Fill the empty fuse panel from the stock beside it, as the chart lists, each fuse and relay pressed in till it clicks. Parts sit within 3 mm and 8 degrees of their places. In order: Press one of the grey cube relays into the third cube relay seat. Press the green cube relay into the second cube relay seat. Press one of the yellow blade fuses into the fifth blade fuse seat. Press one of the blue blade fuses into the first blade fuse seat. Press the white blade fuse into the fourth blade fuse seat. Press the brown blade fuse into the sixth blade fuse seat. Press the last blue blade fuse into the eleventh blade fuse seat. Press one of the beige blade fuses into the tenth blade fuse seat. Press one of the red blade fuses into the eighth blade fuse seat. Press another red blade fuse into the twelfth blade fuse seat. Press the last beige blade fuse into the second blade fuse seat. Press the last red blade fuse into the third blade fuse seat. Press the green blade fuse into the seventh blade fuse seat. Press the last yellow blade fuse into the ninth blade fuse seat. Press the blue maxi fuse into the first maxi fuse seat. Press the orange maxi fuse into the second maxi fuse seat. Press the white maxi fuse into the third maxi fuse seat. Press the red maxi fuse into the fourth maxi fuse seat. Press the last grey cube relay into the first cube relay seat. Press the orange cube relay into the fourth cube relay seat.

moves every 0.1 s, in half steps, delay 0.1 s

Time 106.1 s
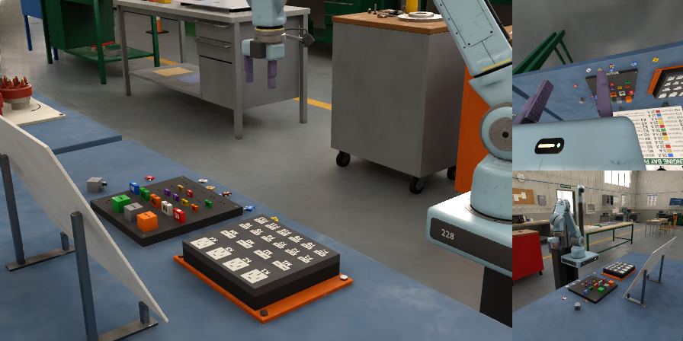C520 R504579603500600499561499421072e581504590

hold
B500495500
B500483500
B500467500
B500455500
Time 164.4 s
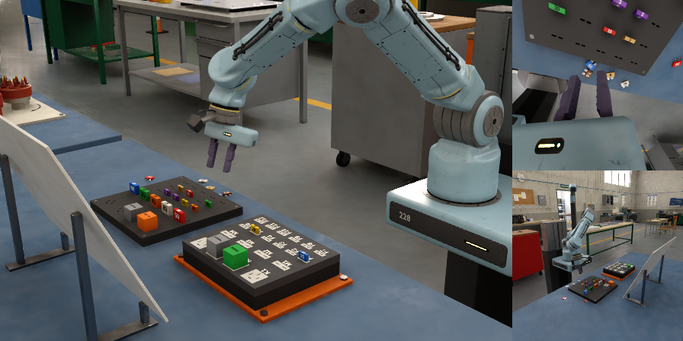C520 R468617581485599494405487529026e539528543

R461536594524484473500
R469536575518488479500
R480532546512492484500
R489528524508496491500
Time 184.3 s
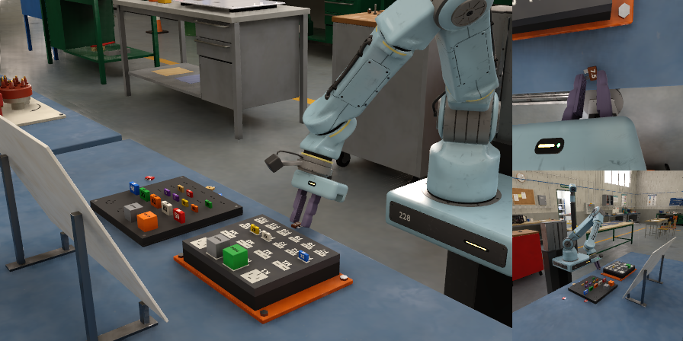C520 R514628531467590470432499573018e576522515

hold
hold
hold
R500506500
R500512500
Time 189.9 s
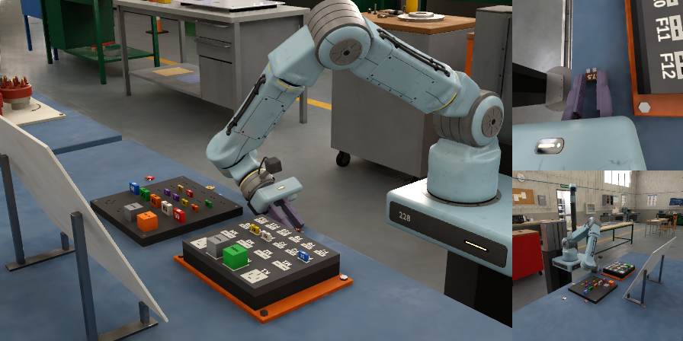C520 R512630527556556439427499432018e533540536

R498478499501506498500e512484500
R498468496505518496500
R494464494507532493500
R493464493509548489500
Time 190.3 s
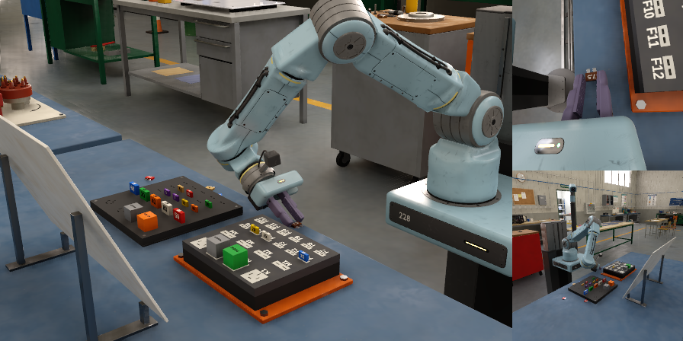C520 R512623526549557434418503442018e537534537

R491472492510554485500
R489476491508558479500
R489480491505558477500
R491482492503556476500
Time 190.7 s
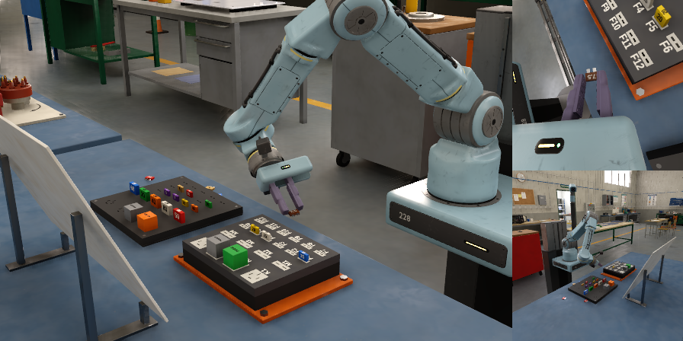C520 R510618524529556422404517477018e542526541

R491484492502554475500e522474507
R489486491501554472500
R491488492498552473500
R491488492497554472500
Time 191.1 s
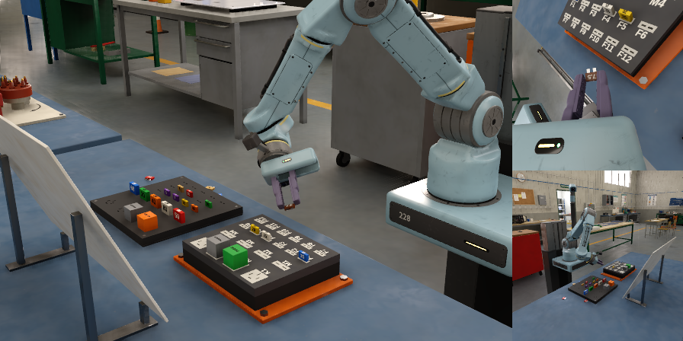C520 R508615522504553415410538520018e546520543

R490488494496554469500
R491490492494552468500
R491490492492550469500
R491490492490548467500
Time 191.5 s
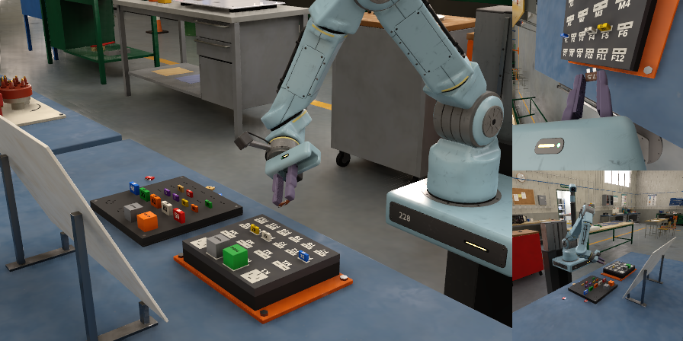C520 R506613521485552416432557547018e551515546

R491492492488548466500
R491492492487550465500e523484498
R491492492488548466500
R491494492487546465500
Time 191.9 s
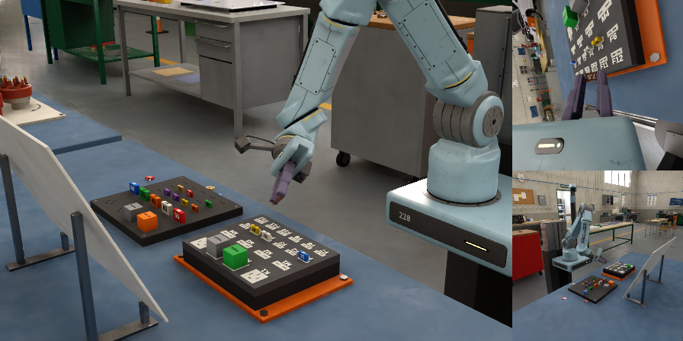C520 R504611519468551420470575560018e555512546

R490494494484546466500
R490494494484548466500
R491494492484546466500
R491494492482546465500
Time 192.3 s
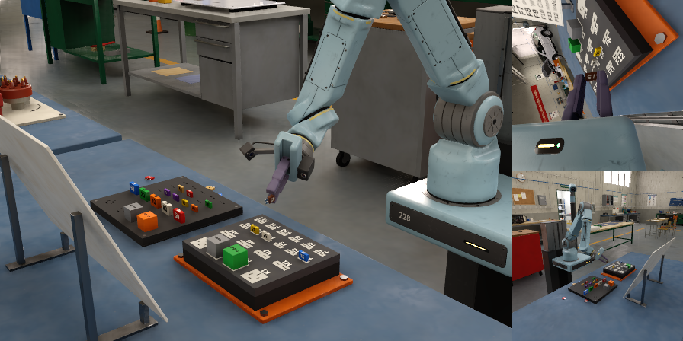C520 R502610518455552428512584553018e560509547

R491496492482546465500
R493496493480546464500
R492498495480544464500
R490498494482544465500
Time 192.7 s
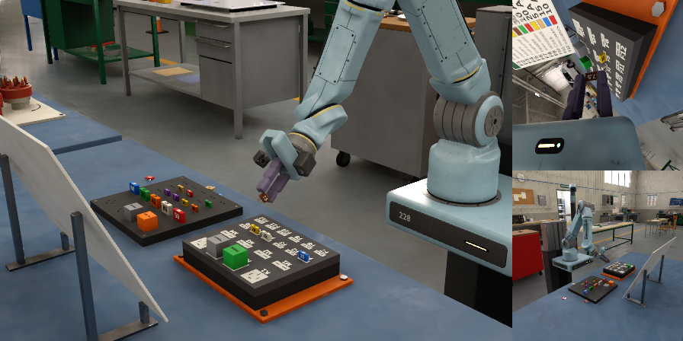C520 R500609516447557437551581530018e563506549

R491498492480544464500
R491498492479544465500
R490498494479544465500
R491500492481544467500
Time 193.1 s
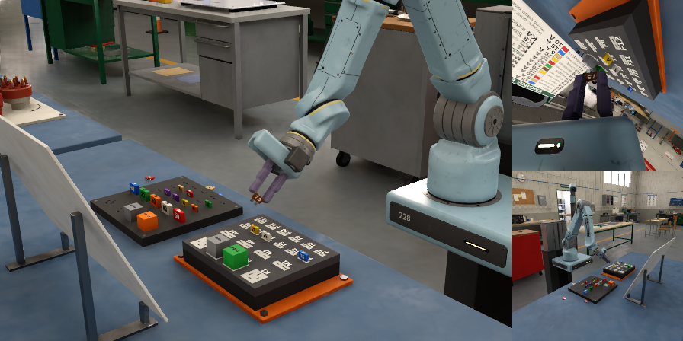C520 R498608514444564448578562493018e565505551

R491500492482544465500
R491502492480546464500
R492504495479544465500
R491506492479544465500
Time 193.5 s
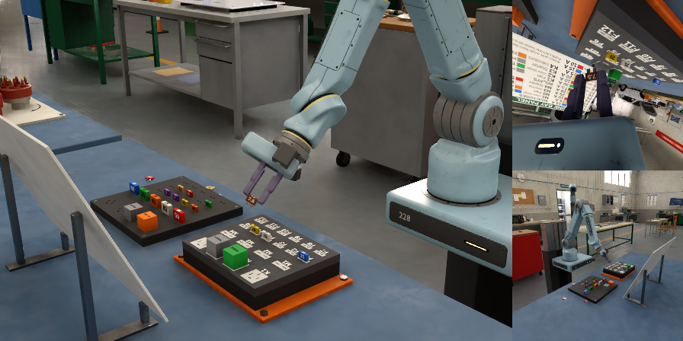C520 R496609512446572457583536457018e564504553

R490508494482544465500
R492510495484542466500
R492512495485538471500
R494516494487530475500
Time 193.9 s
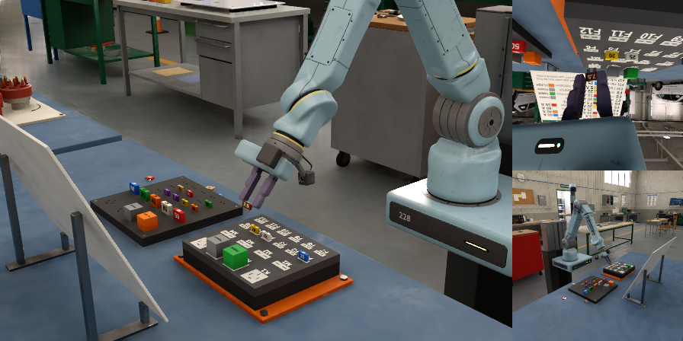C520 R494611511453580464570509429018e560505557

R496516495492520483500
R496516500495514490500
R498514499497508493500
R500510500
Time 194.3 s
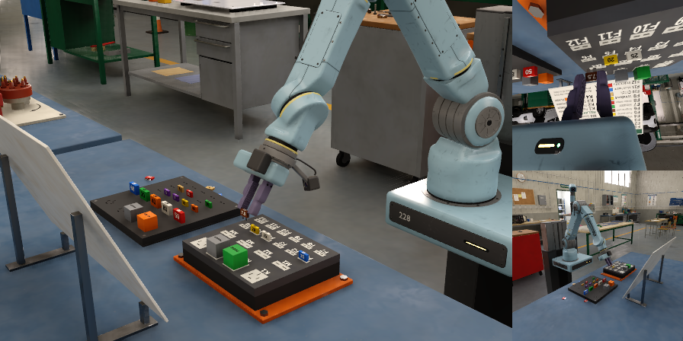C520 R493615510457583465562499421018e556507557

hold
hold
hold
R499502502502500501500
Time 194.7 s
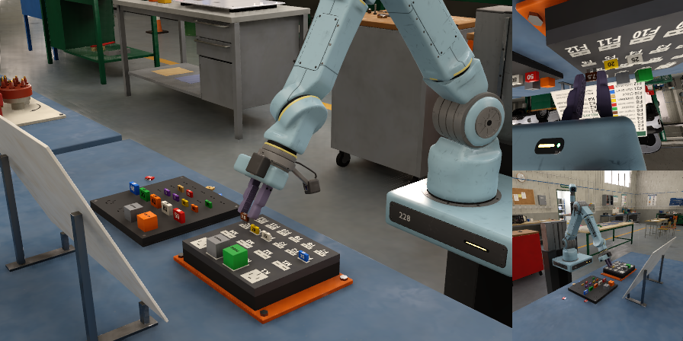C520 R494615510457583465561499421018e555508557

R498504503
R498504503
R499504502
R500506500
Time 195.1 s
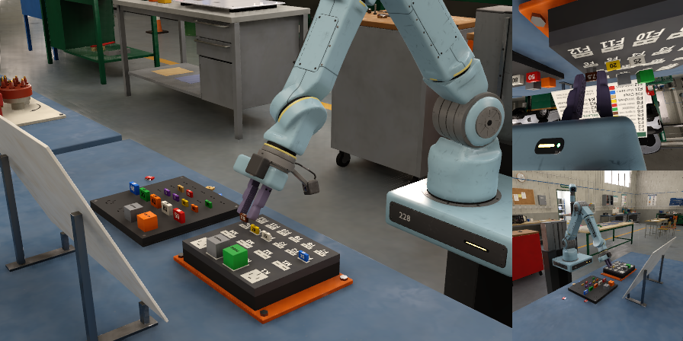C520 R493616511456583466561500421018e555508556

R500508500
R500510500
R500512500
R500512500
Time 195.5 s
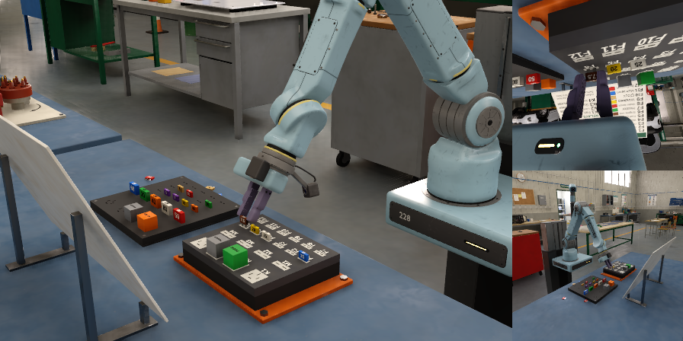C520 R493617511456583466561500421018e555509555

hold
R500510500501500498500
hold
hold
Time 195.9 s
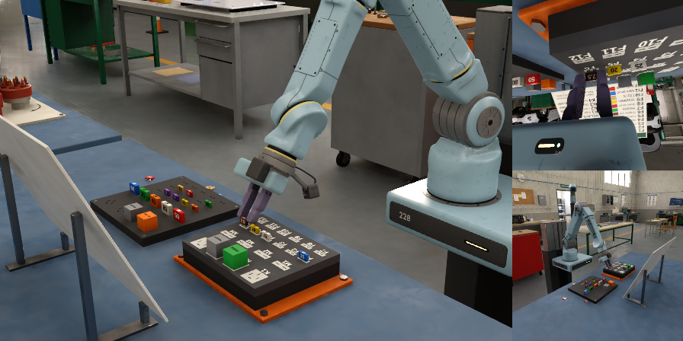C520 R493617511455583466561500421018e555509555

R500510500
R500514500
R500516500
R500518500
hold
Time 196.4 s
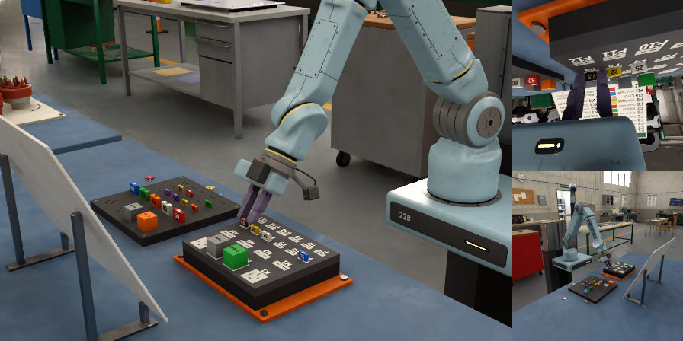C520 R493618511455582466561500421018e554509554

hold
R500504500
R502498501
hold
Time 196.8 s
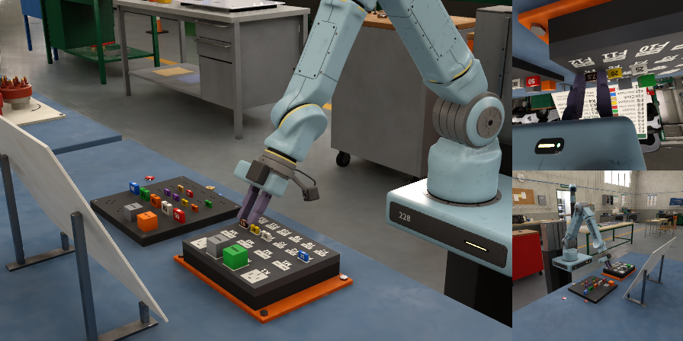C520 R493618511456583466561500421018e554509555

R502498501500500500500
hold
hold
R502498501500500500510
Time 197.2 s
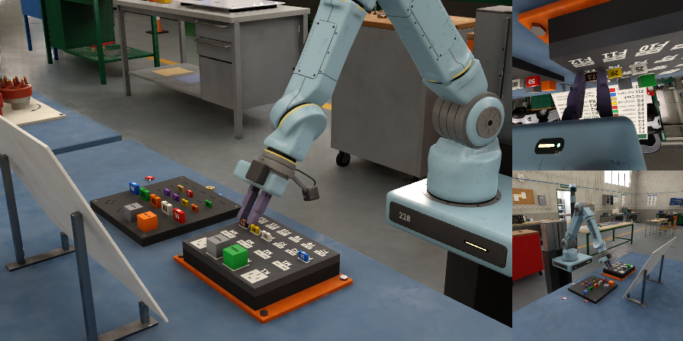C520 R493618511456583466561500421018e554509555

R502498501500500500506
R500498500
hold
R500492500
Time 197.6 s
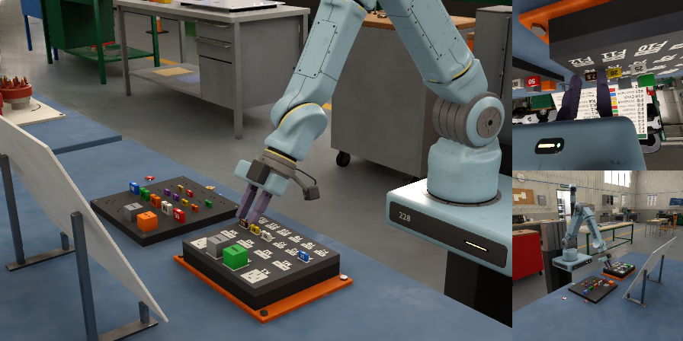C520 R493618511456583466561500421024e554509555

R501480498
R498472511501504498500
R492472531503508495500
R485480561504516490500
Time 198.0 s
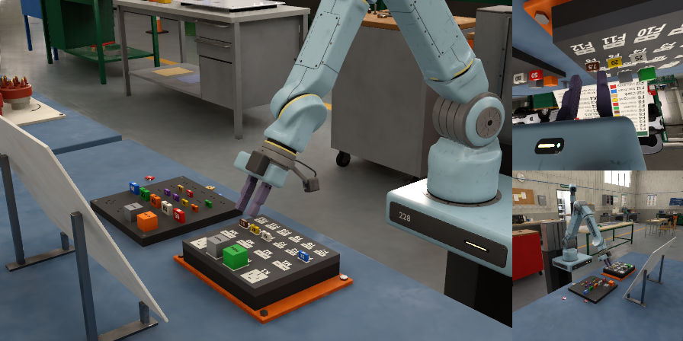C520 R492612515456584469558500418024e557506559

R480492591504524486500
R475504610505528482500
R473510613506530480500
R472516610507530481500
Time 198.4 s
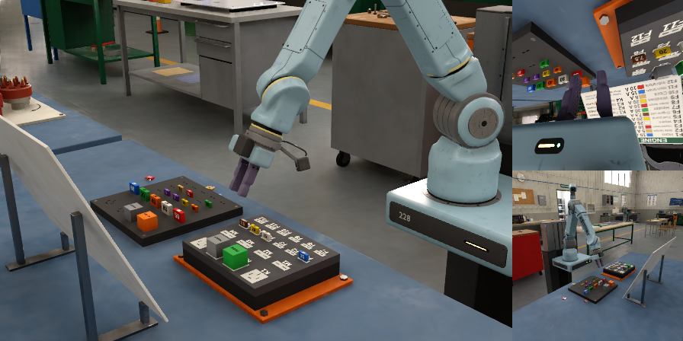C520 R486613538463591481539497408024e554506571

R475520610506530483500
R476526608506528483500
R477528604506526483500
R480530587507524485500
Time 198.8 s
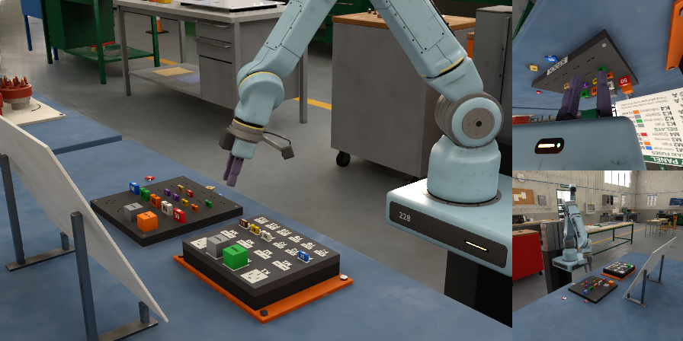C520 R481618559471595491521497402024e548509580

R485530569505520489500
R489526547504512493500
R493522526502506497500
R497516512501504498500
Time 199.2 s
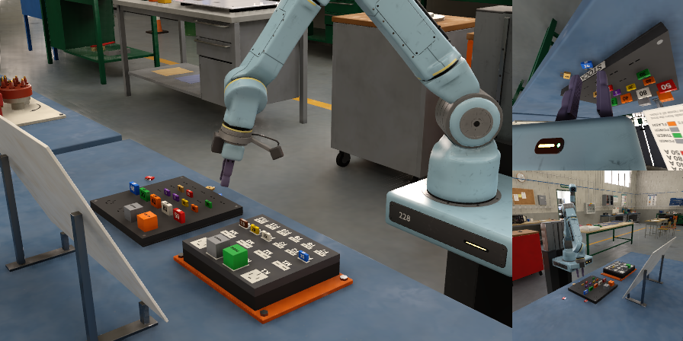C520 R478624570476597497510499401024e543513582

R500508504
R500502500
hold
hold
R500500500
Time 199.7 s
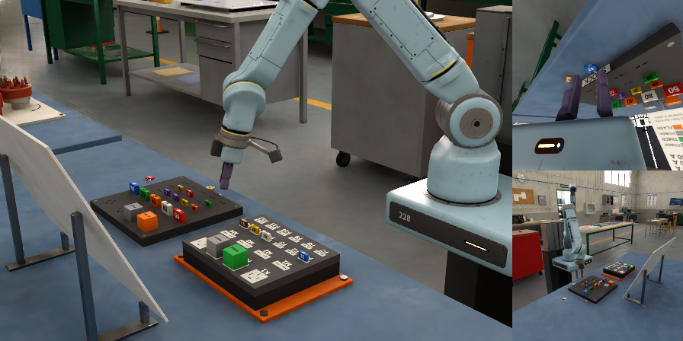C520 R478625570476597497509499400024e542513582

hold
R500504500500502500500
R497514501500508500500
R497522501500508500500
R497526501
R500522500
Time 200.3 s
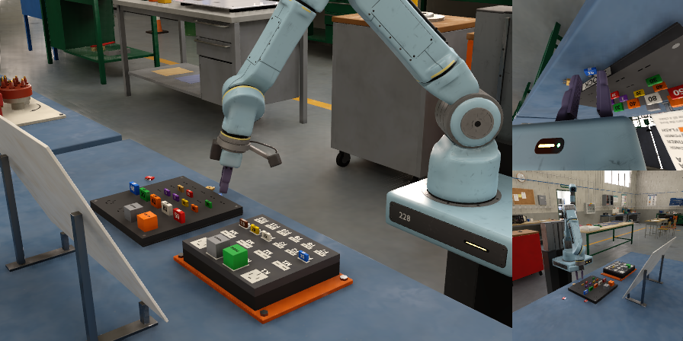C520 R478628570476597498505499400024e539516580

R500514500
R501508503
R501502503
hold
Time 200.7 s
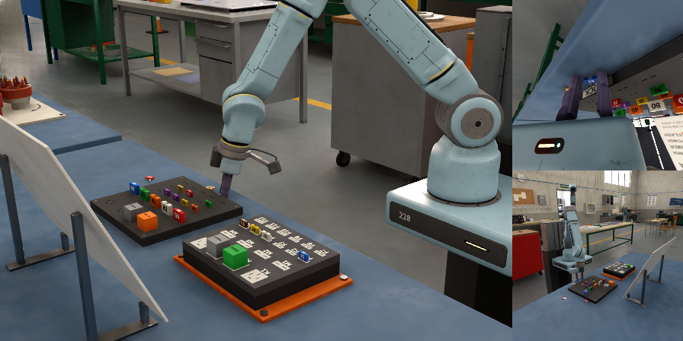C520 R478631571476597498505499400024e538517580

hold
R500502500500500500476
hold
hold
R500500500
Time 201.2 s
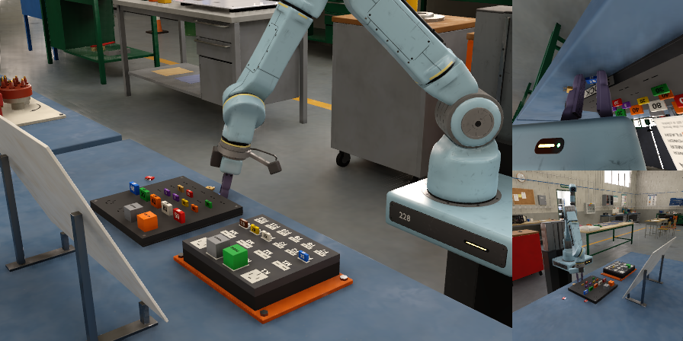C520 R478631571476597498505500400019e538517580

R500488500
R500466500
R504454493500506500500
R515458481500512500500
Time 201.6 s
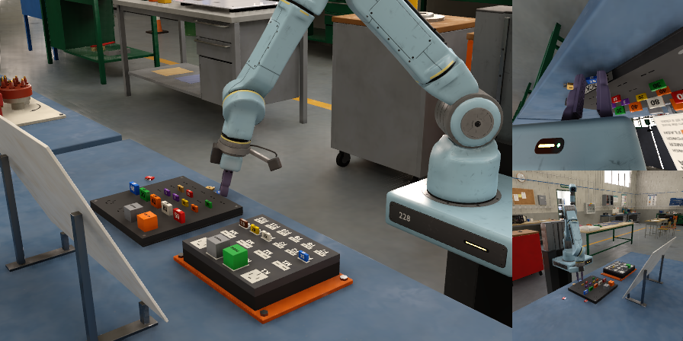C520 R478626571476597498505499400018e542513580

R532470461500522500500
R547480445500534500500
R555492433500540500500e539482420
R556502431501542498500e537490419
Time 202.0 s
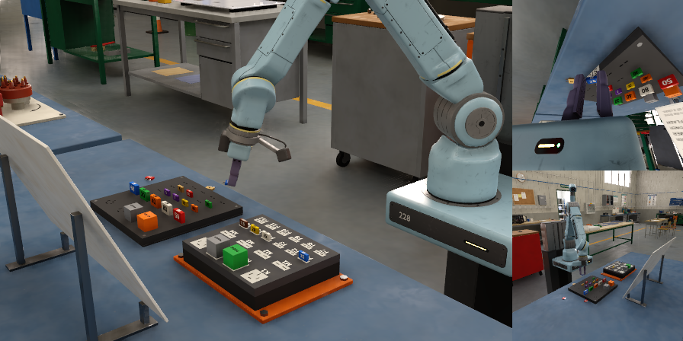C520 R486620561476597503485499401018e551508567

R559508431501542498500e535496416
R556514431500540500500e533502419
R549522441500536500500e526508426
R539526454500530500500e517514440
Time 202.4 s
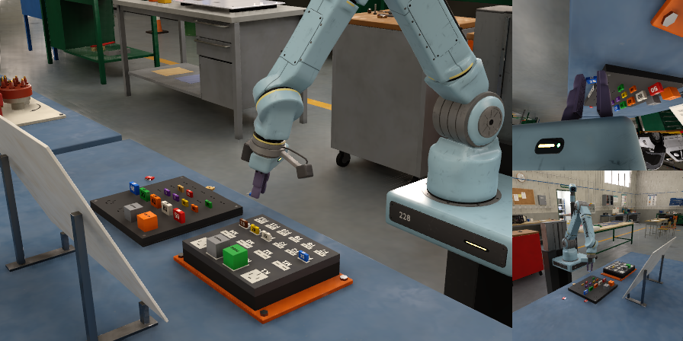C520 R499623547479597510455499411018e558508550

R527526465500522500500e507514455
R515522481
R506516494501504498500
R503508499
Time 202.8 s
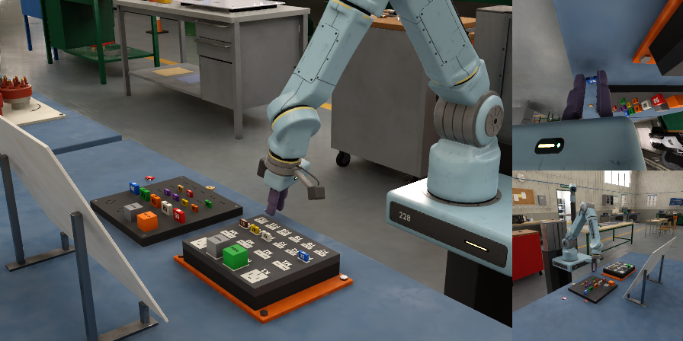C520 R504628541481597514443500418018e559511543

R501502498
hold
hold
R500508500
R500514500
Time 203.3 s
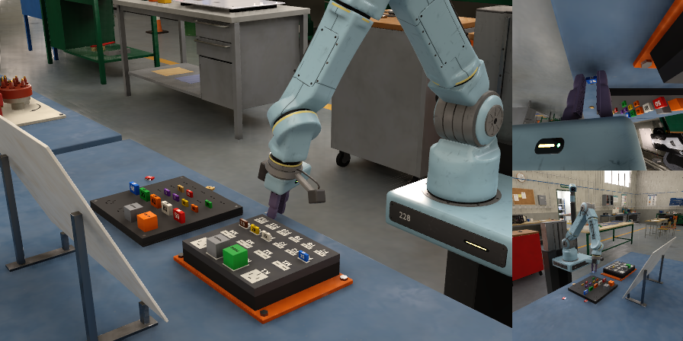C520 R504628540481597514443500418018e558512542

R500514500
R500510500
hold
R500502500
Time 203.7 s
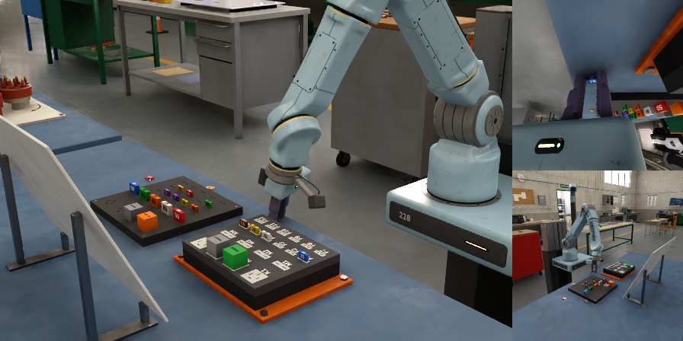C520 R504631540481597514443500418018e557513541

hold
hold
R500502500500500500510
R500502500500500500508
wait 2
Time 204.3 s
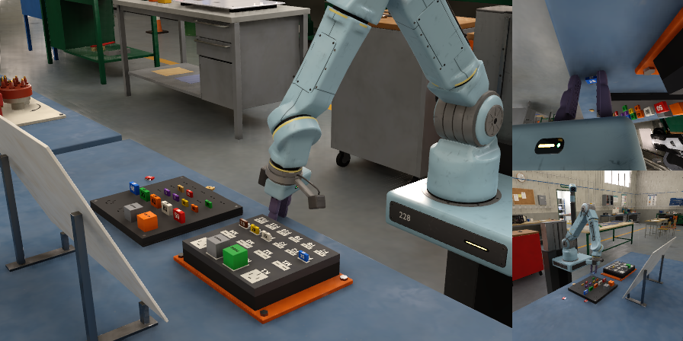C520 R504631540481597514443500418026e557513541

R500496500
R498486499
R498476499502500504500
R497472501507500512500
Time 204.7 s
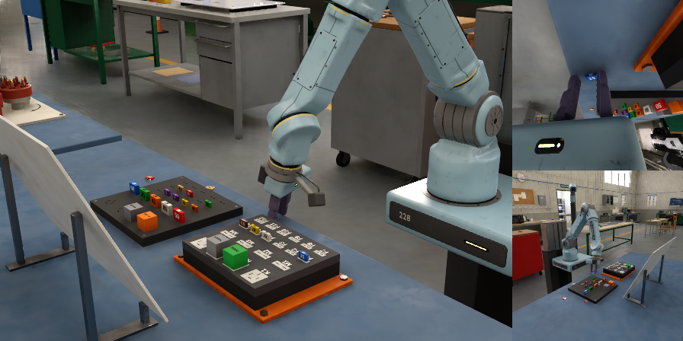C520 R504628540480597514443500418026e559511542

R497476501513500517500
R496480500517500522500
R496488500517500525500
R496496500517500522500
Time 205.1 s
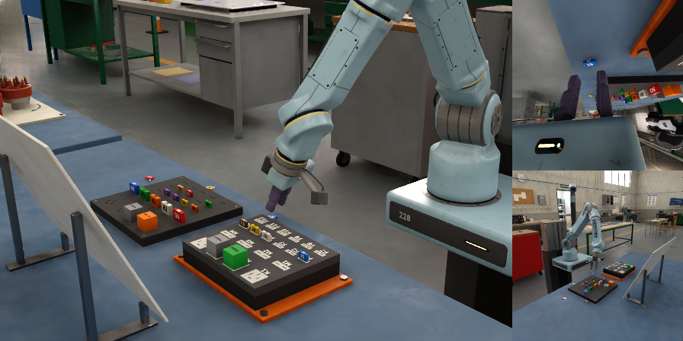C520 R503624541465591524443500418026e570513530

R497502501513500517500
R497508501507500512500
R499510502506500506500
hold
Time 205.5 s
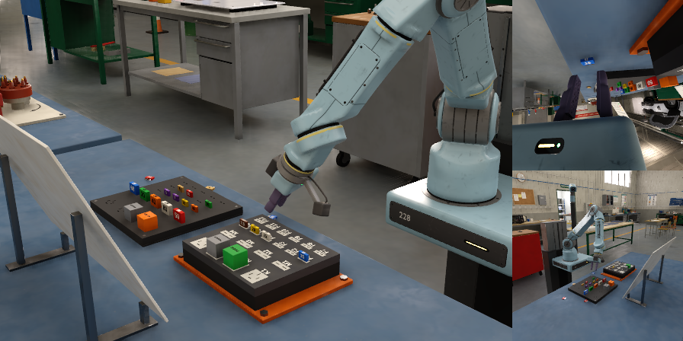C520 R502626541457585530443500418026e575518519

hold
R500502500
hold
R500500500
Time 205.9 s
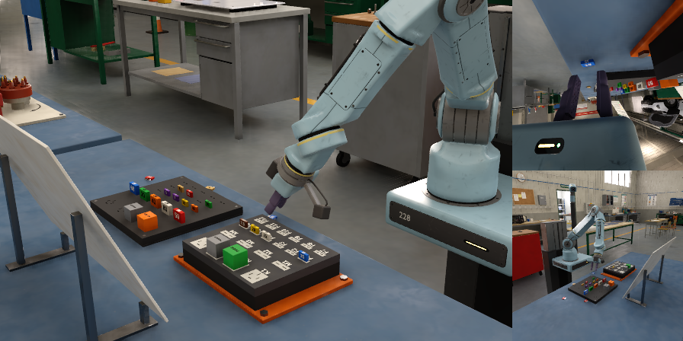C520 R502626541457585530443501418026e575519518

hold
R500504500
R501512503
R500518504500502500500
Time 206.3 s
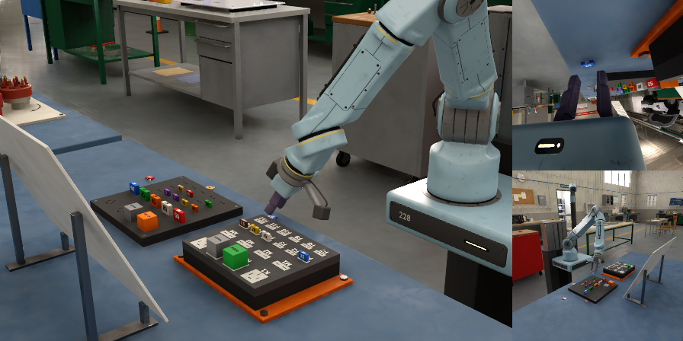C520 R503627541457585530443501418026e575520518

R499520502
R500518500
R502512501
R502506501
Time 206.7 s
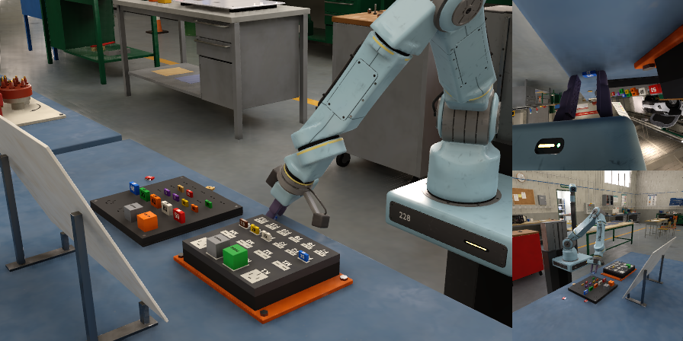C520 R503631541457585531443500418026e573523516

R502502501
hold
hold
R500502500500500500474
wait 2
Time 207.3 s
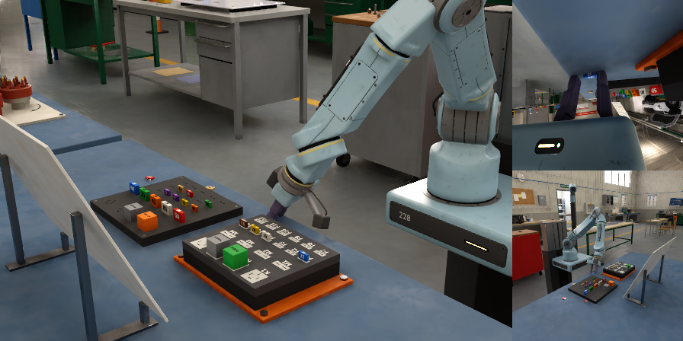C520 R503631541457585531443500418019e573523516

hold
hold
hold
R500498500
R500490500
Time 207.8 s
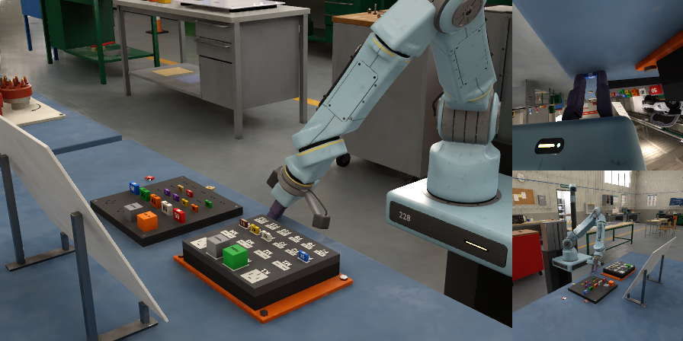C520 R503631541457585531443500418018e573523516

R499474497494502501500
R500456493486510500500
R500450486472520499500
R498450477458528499500
